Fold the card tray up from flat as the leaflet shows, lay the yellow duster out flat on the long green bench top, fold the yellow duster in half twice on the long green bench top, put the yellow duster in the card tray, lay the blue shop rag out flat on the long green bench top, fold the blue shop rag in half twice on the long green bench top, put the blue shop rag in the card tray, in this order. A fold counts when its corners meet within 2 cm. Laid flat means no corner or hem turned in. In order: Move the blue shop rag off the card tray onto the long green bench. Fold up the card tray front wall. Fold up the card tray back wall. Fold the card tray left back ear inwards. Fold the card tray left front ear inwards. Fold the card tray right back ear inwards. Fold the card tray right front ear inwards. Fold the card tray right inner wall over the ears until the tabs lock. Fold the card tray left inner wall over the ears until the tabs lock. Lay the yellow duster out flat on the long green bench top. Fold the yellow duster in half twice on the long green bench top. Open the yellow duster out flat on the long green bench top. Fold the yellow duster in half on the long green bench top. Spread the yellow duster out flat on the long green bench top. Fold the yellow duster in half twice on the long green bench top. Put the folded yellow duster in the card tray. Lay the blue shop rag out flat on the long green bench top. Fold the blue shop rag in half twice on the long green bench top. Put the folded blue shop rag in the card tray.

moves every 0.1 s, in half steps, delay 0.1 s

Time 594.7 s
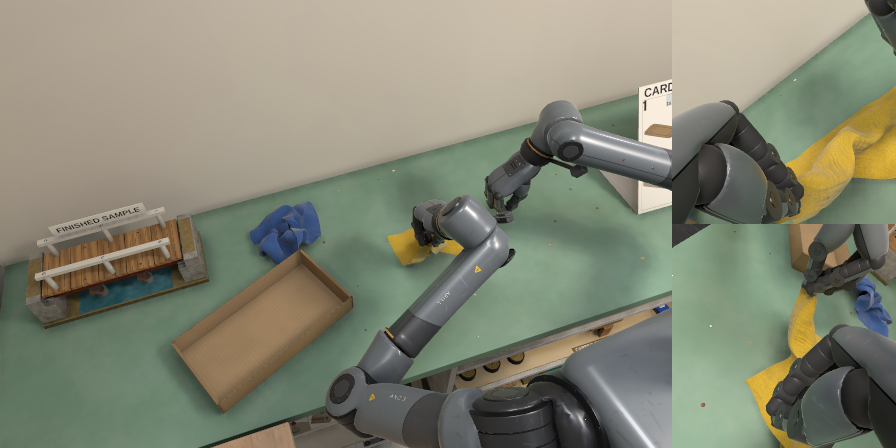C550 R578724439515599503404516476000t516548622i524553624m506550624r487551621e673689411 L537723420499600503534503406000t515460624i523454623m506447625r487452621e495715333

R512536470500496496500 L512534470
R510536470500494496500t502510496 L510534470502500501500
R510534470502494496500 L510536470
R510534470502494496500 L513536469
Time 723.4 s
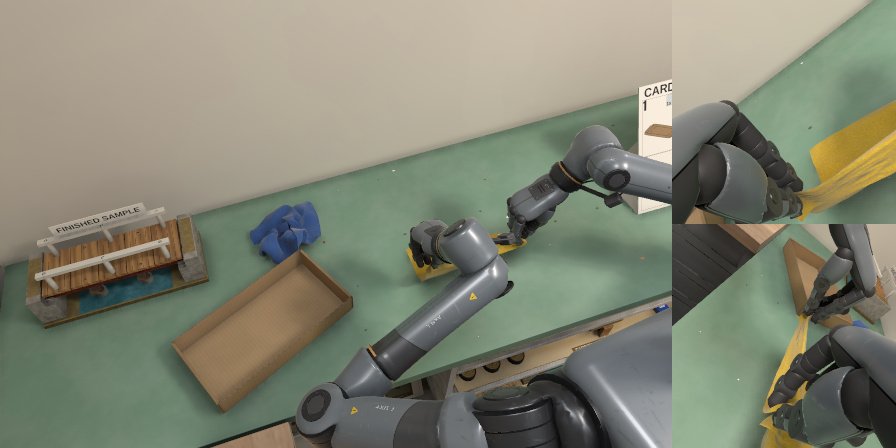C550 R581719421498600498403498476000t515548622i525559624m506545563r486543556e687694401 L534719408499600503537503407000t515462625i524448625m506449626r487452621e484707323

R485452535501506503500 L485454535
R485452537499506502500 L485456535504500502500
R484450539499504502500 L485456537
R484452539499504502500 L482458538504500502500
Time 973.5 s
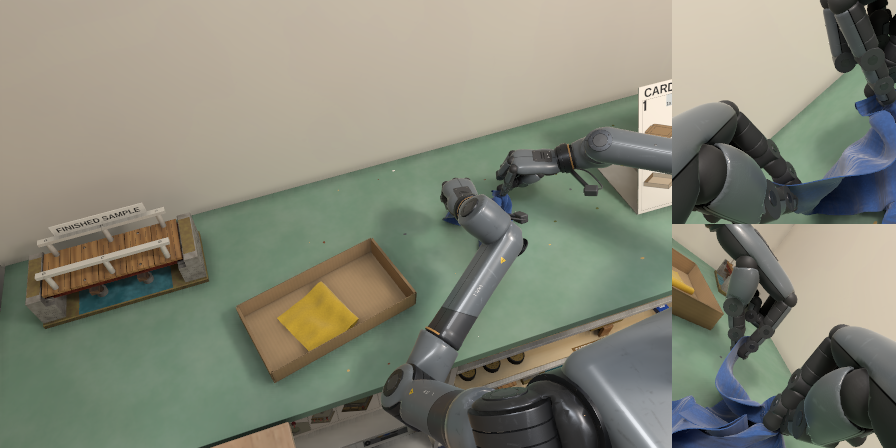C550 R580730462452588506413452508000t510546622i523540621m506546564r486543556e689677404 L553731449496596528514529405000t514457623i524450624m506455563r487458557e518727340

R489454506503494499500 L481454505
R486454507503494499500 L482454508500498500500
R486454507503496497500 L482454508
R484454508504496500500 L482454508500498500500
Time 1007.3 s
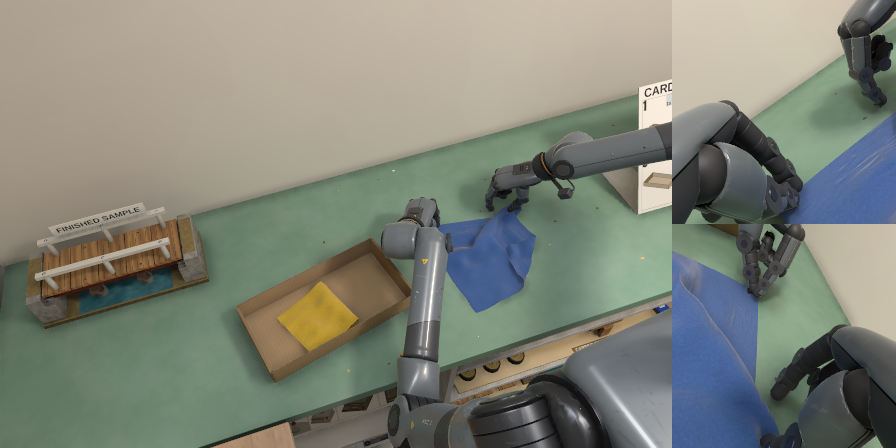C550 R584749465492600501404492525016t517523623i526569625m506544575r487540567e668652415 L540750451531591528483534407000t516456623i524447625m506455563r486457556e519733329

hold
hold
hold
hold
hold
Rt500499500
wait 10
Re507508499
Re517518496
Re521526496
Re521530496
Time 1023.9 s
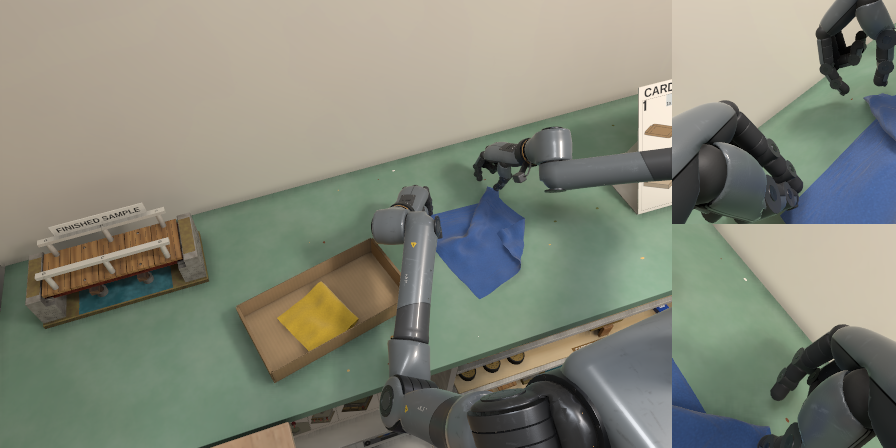C550 R579743482494600506435491575017t517522623i526569625m506544575r487540567e671670415 L537746458531591527479534408000t515456623i524448625m506455563r486457556e516728337

R514488456499472497500e524464488 L517498505504522506500m500501504r500501504
R514490456497470497500 L517498507504522506500t502497499i500504498m500501506r500502505
R514490456496470498500 L517498505504522506500t502492497i499509497m500501504r500501503
R513490453496470498500 L517498505504522506500m500500499r500500499
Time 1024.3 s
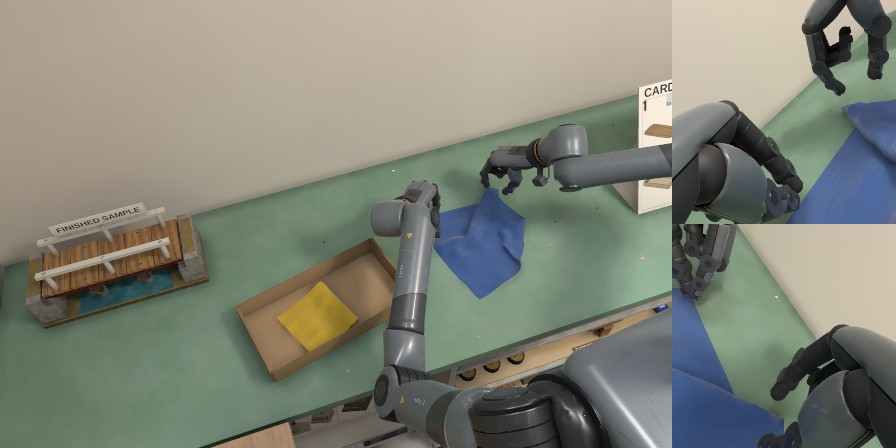C550 R582740473494600505421493561016t517523623i526569625m506544575r487540567e677663413 L541745459530592525463536414000t516458623i524448625m506456567r487459560e514725340

R515490454499470497500 L517498505504522506500m500500497
R514488456499470497500 L516498502504524506500i499507497m500500497r500499498
R512490455497470497500 L516498504504522506500m500499498r500499498
R508490454497470497500 L517498505504522506500
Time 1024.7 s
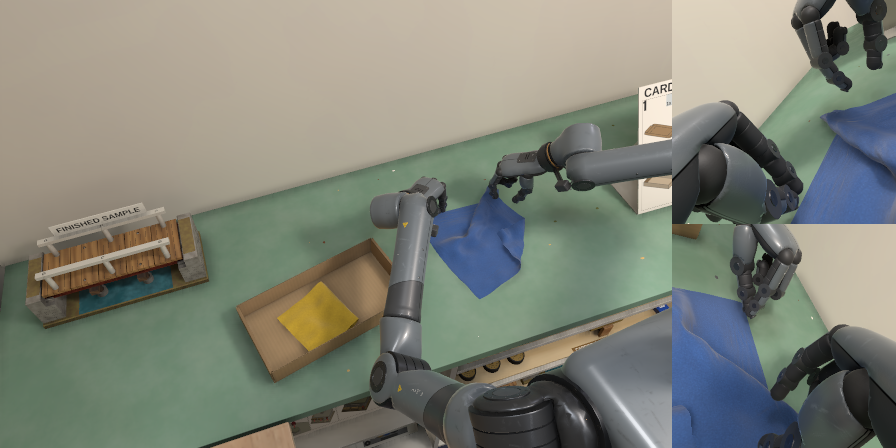C550 R585738463495600503409494542016t517523623i526569625m506544575r487540567e681657410 L544744460530592523448536423000t515457623i524449625m506456566r487458559e513721344

R503496456497468497500 L517498505504522506500i500508497m500499499
R501502457497466497500 L517498505504522506500m500500499
R498506458499466497500 L517500505504522506500
R495508459499466497500 L518498503504522506500m500500499r500499499
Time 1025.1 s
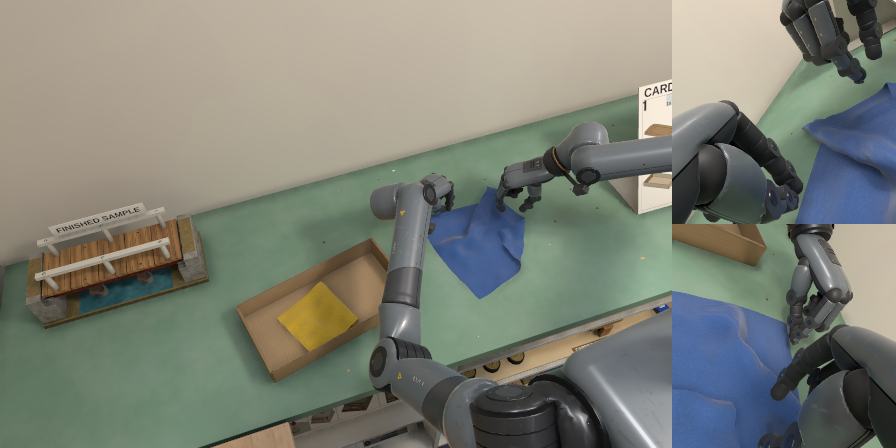C550 R586737453497600500402497519016t517523623i526569625m506544575r487540567e683655408 L548744461530593521434536434000t515457623i524449625m506455564r487458557e513717349

R495508459499468497500 L520500504504522506500
R495508459499468497500e494504504 L520504504502522505500
R496508464499470497500 L517510505503516503500
R496506468499472497500 L514516504502508501500
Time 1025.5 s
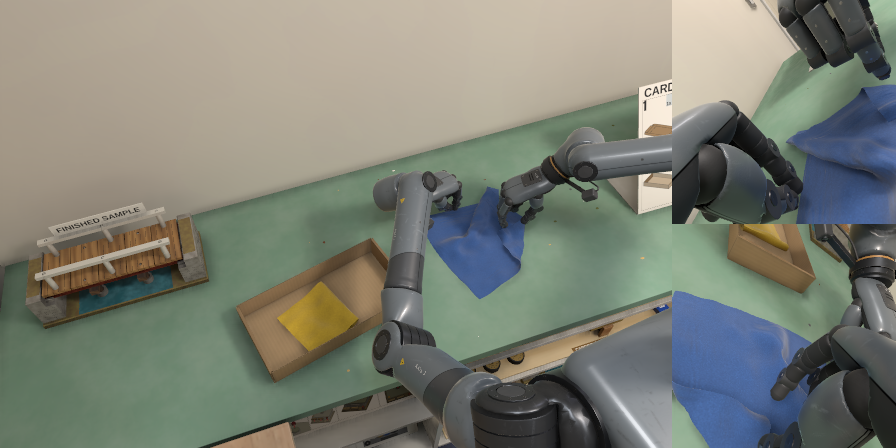C550 R585738445498600499400498495016t517523623i526569625m506544575r487540567e682657409 L552744462529594519423534447000t515457623i524449625m506455563r486457556e515713355

R497506475499478497500 L510518502
R499504482500484500500 L506514500
R499502491
L503502499
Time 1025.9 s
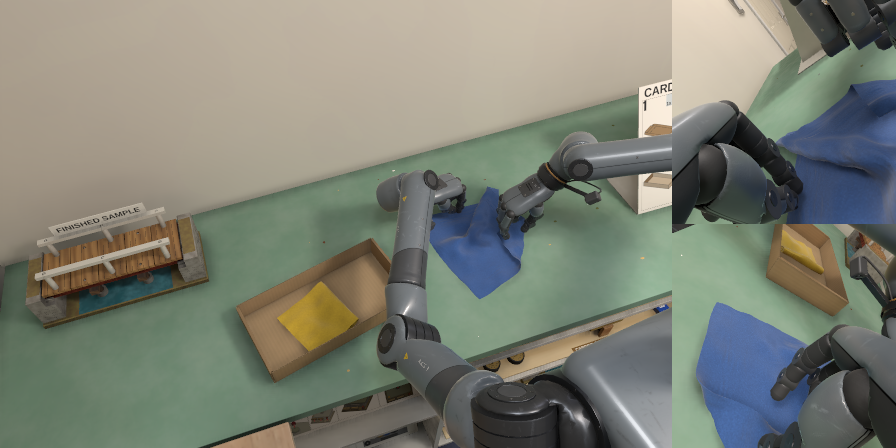C550 R584740439500600499403499478016t517523623i526569625m506544575r487540567e681658410 L554748463529594518421534450000t515457623i524449625m506455563r486457556e517713356

hold
L500500500
hold
L500506500
L500512500
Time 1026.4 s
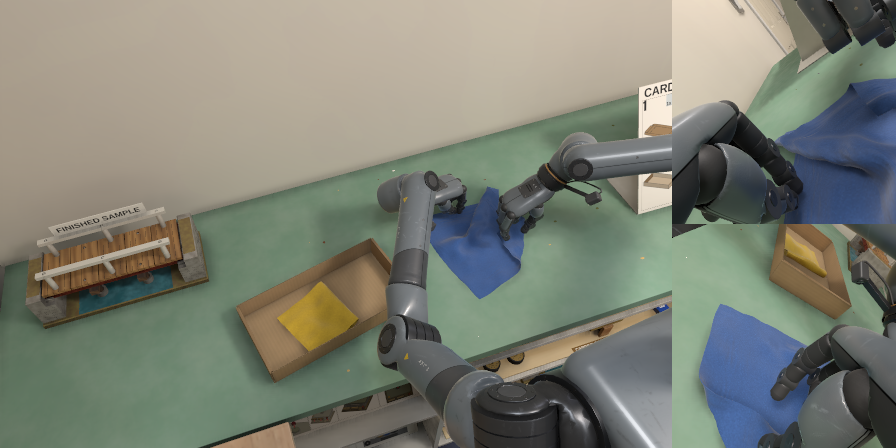C550 R584740439499600499403499477016t517523623i526569625m506544575r487540567e681658410 L555748463529594518421534450000t515457623i524449625m506455563r486457556e517713356

L500512500
L500508500t503491498
Lt503491498
L500506500
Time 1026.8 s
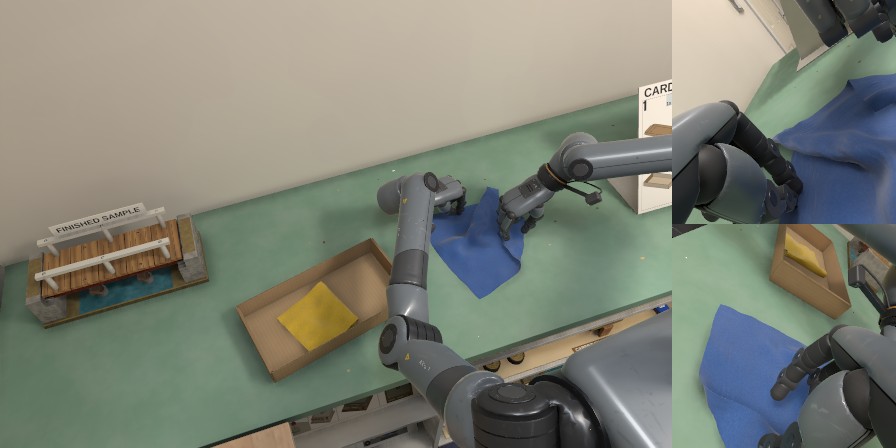C550 R584740439499600499403499477016t517523623i526569625m506544575r487540567e681658410 L555750463529594519421535450000t515456623i524449625m506455563r486457556e517713356

L500506500499502502500
hold
R500500500 L500506500500500500500
hold
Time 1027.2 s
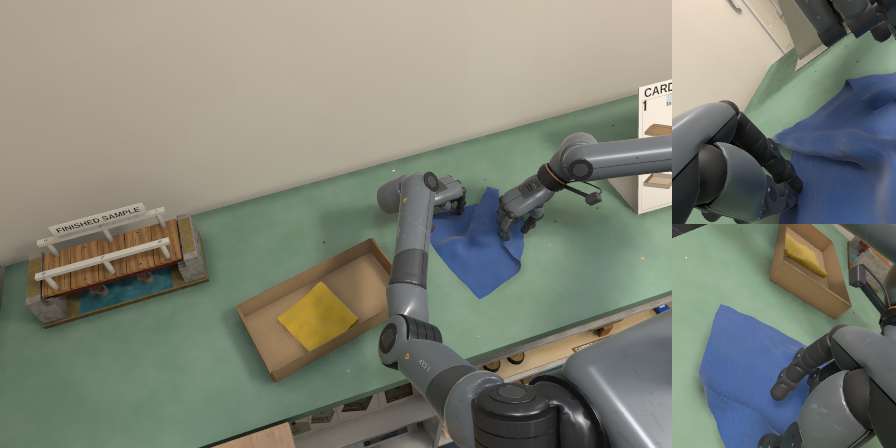C550 R584740439499600499403499477016t517523623i526569625m506544575r487540567e681658410 L554750463529594518420534450000t515455623i524448625m506455563r486457556e517713356

hold
L502504501
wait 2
R499504497500500494500t500496500i500505500 L500506500
R500508496502502486500t500490500i501510500
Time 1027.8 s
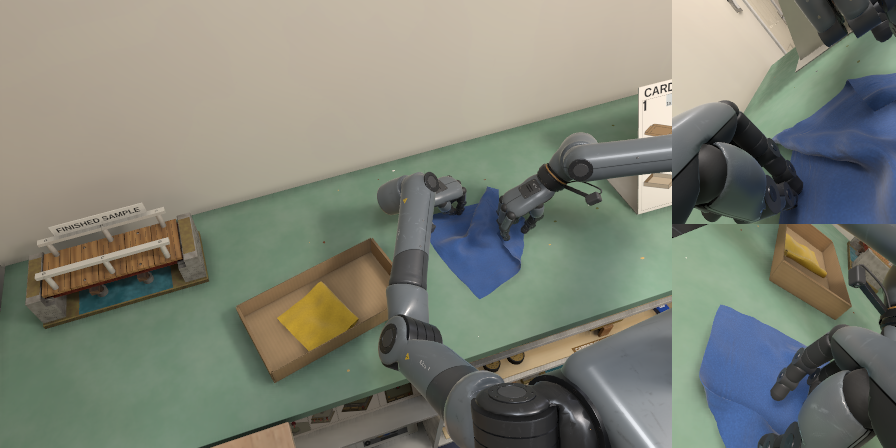C550 R584740439500600499403500477016t517523623i526569625m506544575r487540567e681658410 L555750463529594519420534450000t515455623i524448625m506455563r486457556e517713356

R499512493504504480500t500488500i501512500 L500504500
R498514490505504476500
R499516491505504478500t500495500e473486513
R500518494505502483500
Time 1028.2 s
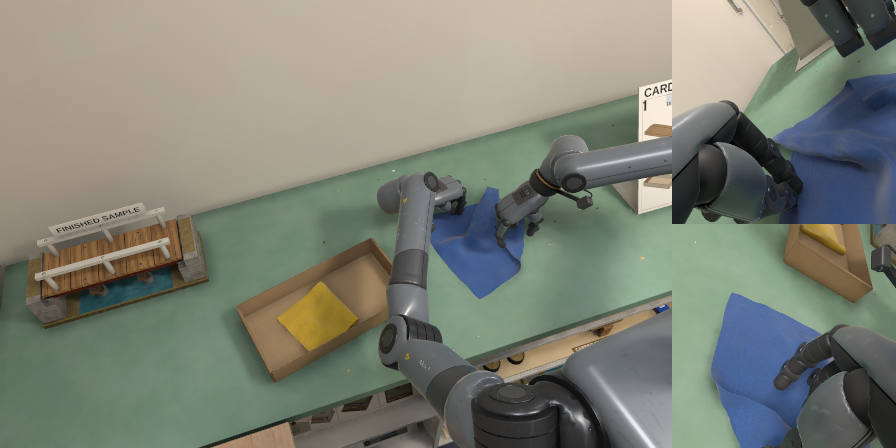C550 R584742437515599502403515480034t517512623i527581625m506544575r487540567e677657412 L555750463529594518420534450000t515455623i524448625m506455563r486457556e517713356

R500518496
R499518497
R500516500500500500500
R502512501
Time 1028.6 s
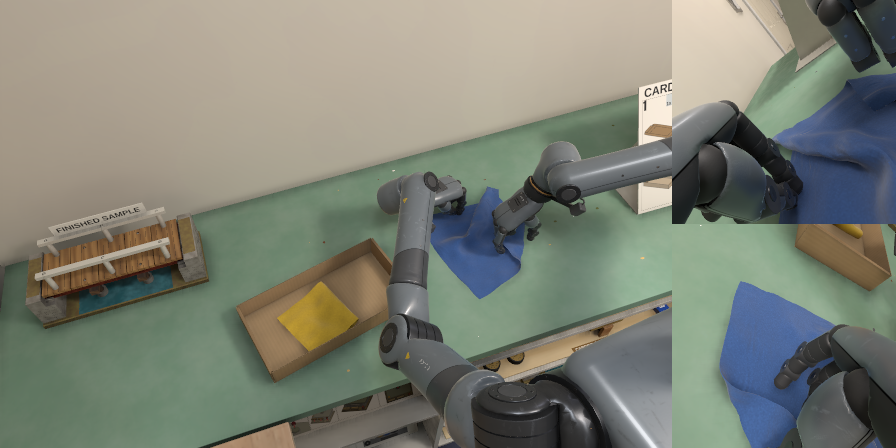C550 R585746436521598503404521481035t517511623i527582625m506544575r487540567e674656414 L555750463529594519420534450000t515455623i524448625m506455563r486457556e518712356

hold
R499502502
hold
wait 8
R506500502
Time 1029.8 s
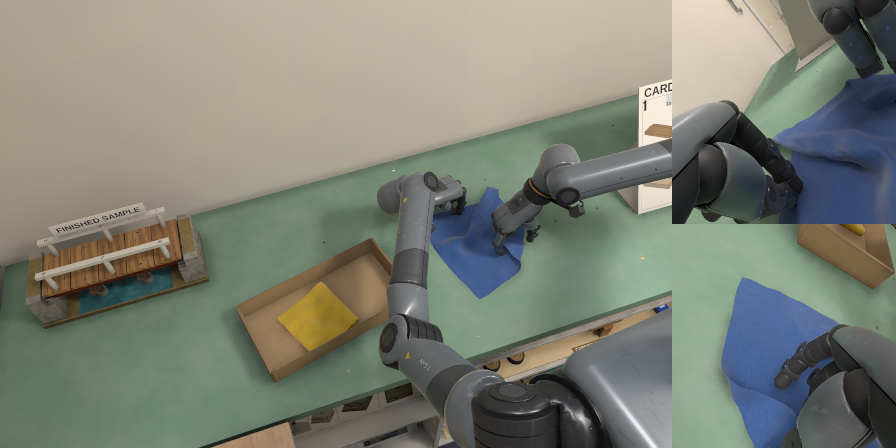C550 R585747436521598503404521481035t517511623i527582625m506544575r487540567e673657414 L555750463529594519420534450000t515455623i524448625m506455563r486457556e518712356

R509500504
R515500506
R518500510
R520500510
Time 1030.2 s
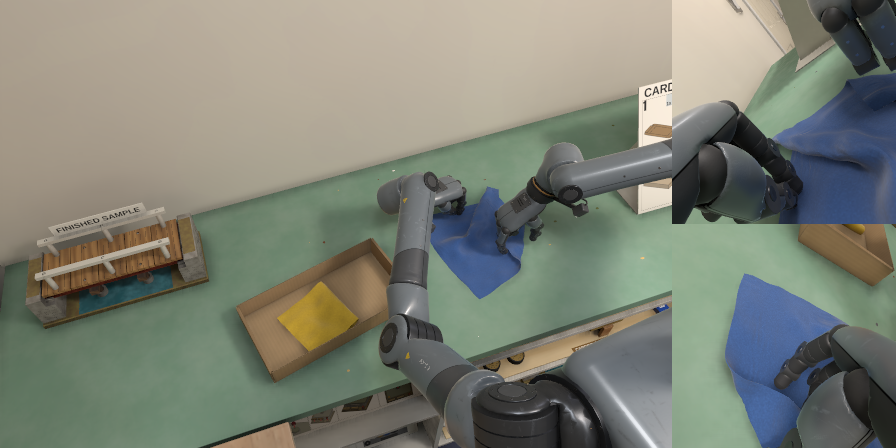C550 R587747437521598503404521481035t517511623i527582625m506544575r487540567e675657413 L555750463529594519420534450000t515455623i524448625m506455563r486457556e518712356

R520500508500502500500
R519498506500504500500
R520494504500506500500
R518490503498508499500
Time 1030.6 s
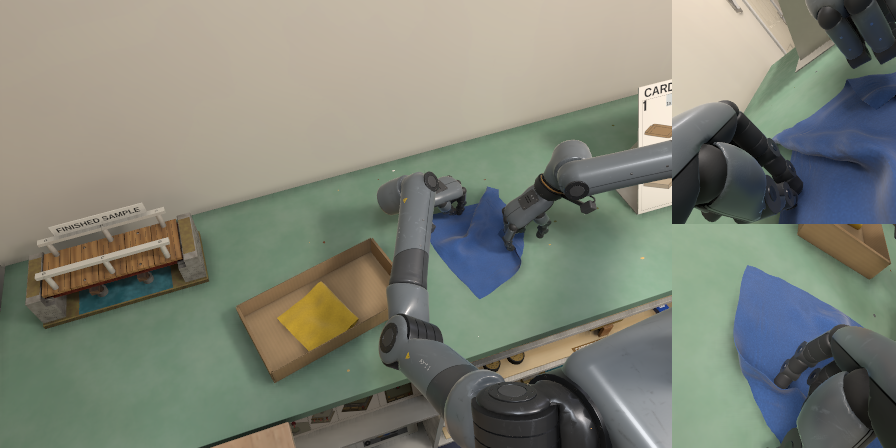C550 R591747439521598503404521483035t517511623i527582625m506544575r487540567e678656412 L555750463529594519420534450000t515455623i524448625m506455563r486457556e518712356

R517490501498508499500
R519490501501510498500
R520490500501510498500
R520490498500510500500
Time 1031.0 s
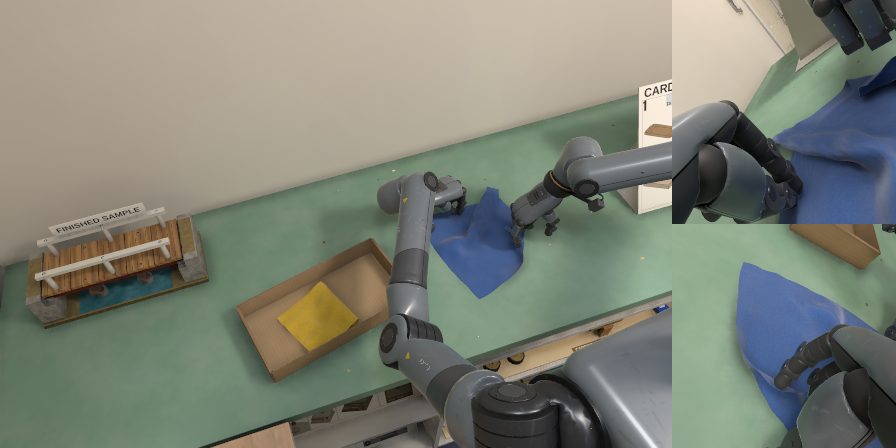C550 R595744439522598501403522489035t517511623i527582625m506544575r487540567e681655409 L555750463529594518420534450000t515455623i524448625m506455563r486457556e518712356

R520492498500510500500
R519494497500512500500
R519496495500512500500
R520500493500510500500
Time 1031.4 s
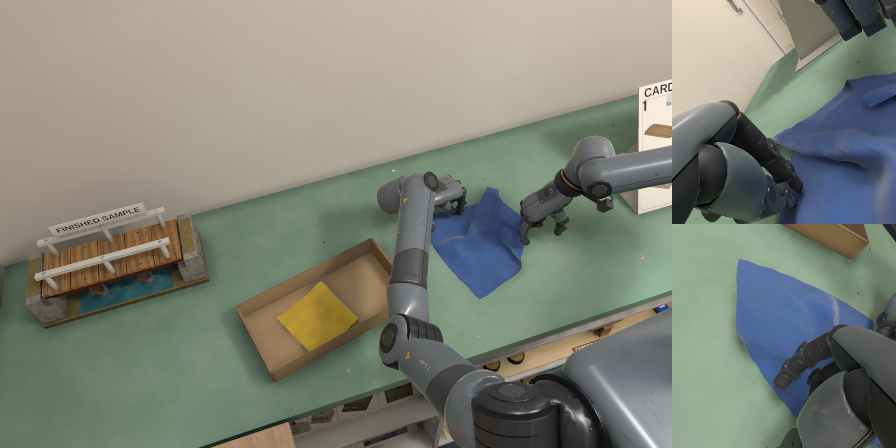C550 R600743438521598500402521497035t517511623i527582625m506544575r487540567e686653406 L555750463529594518420534450000t515455623i524448625m506455563r486457556e518712356

R519502495500510500500
R519504495500510500500
R520506493500510500500
R518508492498510499500
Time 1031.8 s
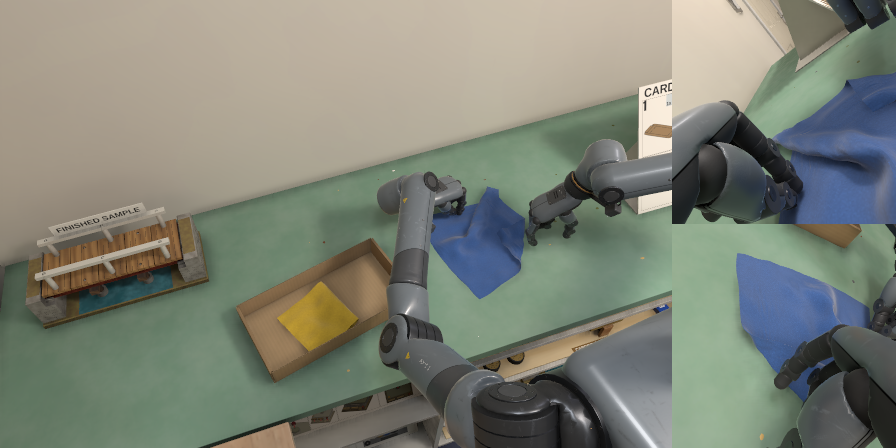C550 R604743437521598498402521505035t517511623i527582625m506544575r487540567e690652403 L555750463529594518420534450000t515455623i524448625m506455563r486457556e518712356

R518508494500510500500
R514510493500510500500
R509512493500508500500
R507510494500506500500
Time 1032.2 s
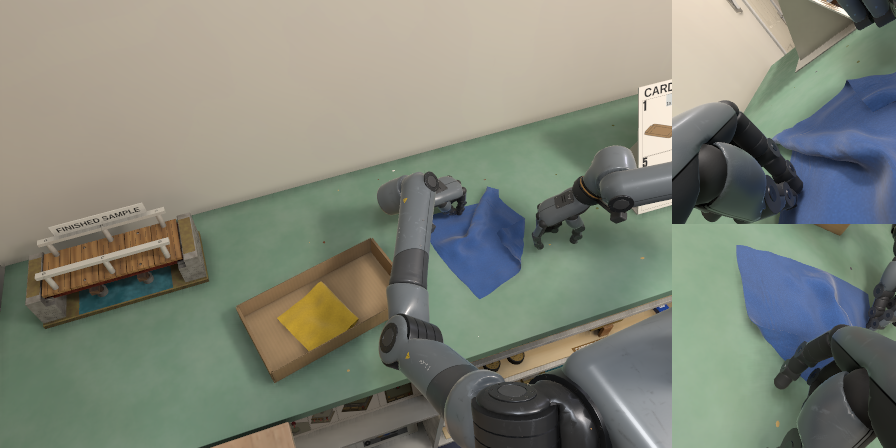C550 R608745435521598496403521512035t517511623i527582625m506544575r487540567e693653400 L555750463529594519420534450000t515455623i524448625m506455563r486457556e518712356

R506508496500504500500
hold
hold
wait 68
R493494501500498500500
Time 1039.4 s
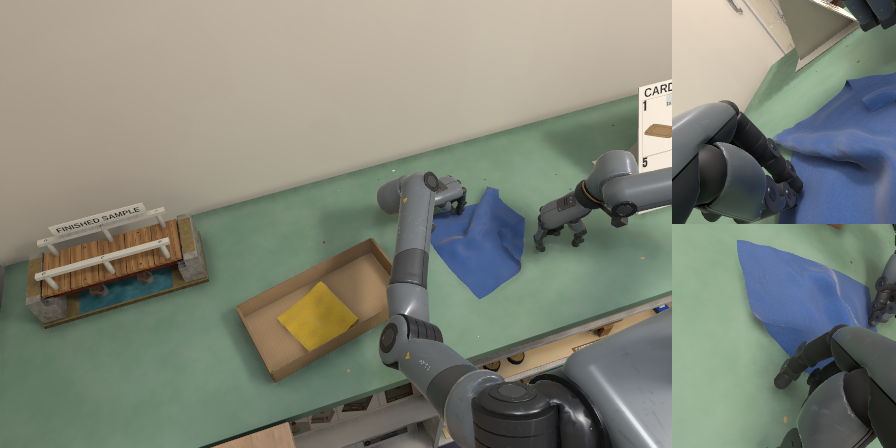C550 R609746434521598496403521514035t517511623i527582625m506544575r487540567e694653400 L555750463529594519420534450000t515455623i524448625m506455563r486457556e518712356

R487486501500494500500e489490506
R480478502499490497500
R474472505500488496500
R472474506500486496500
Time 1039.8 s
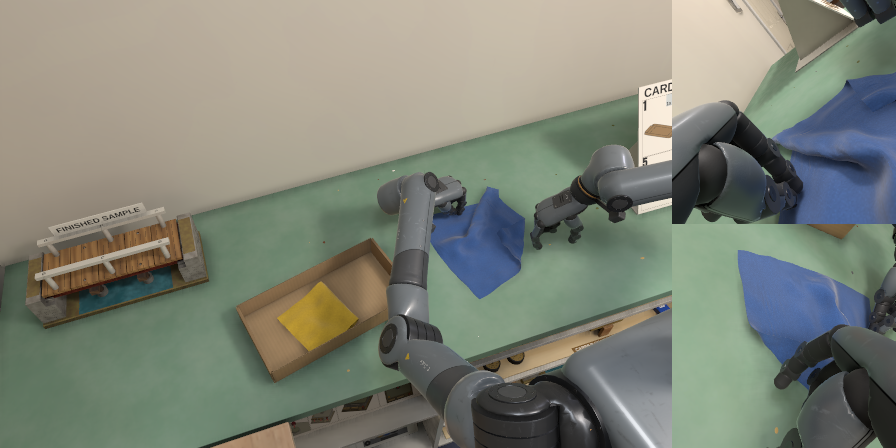C550 R605743434522597497403522509035t517511623i527582625m506544575r487540567e692651401 L555750463529594519420534450000t515455623i524448625m506455563r486457556e518713356

R470478505500484496500
R465486505500482496500
R461496505500478494500
R458500507501476492500
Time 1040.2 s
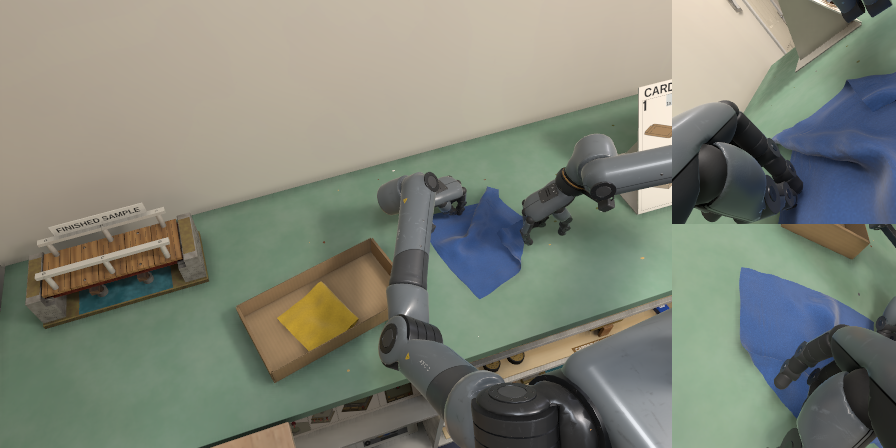C550 R599739435526597500403526497035t517511623i527582625m506544575r487540567e686651405 L555750463529594519420534450000t515455623i524448625m506455563r486457556e518713356

R459500505500478494500
R459500505502478494500
R461502505502478494500
R463508506500480494500
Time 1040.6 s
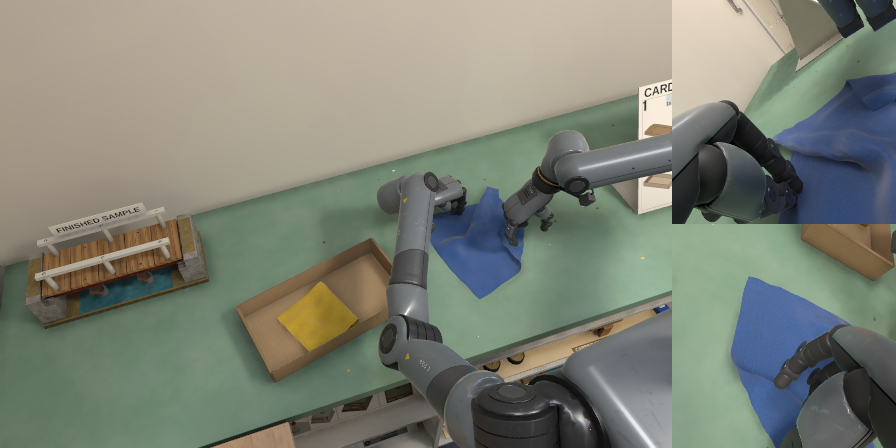C550 R590739437530595506407531480035t517511623i527582625m506544575r487540567e676652412 L555750463529594519420534450000t515455623i524448625m506455563r486457556e518713356

R468516504500482494500
R478524502
R489528500500496500500e482508508
R496524498
